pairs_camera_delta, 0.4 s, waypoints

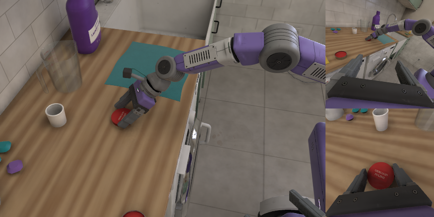R -132 19 1018, -69 60 39, -22 -70 68, 73. L 207 192 597, -40 -43 81, 90 -38 24, 94. Camera 765, 0 -69 -72

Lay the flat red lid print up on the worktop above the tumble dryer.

R: position x=+0 y=+1 z=+1 rotation rx=+0.2 ry=+0.3 rz=-0.3 grip=+21 | L: position x=+0 y=+0 z=+0
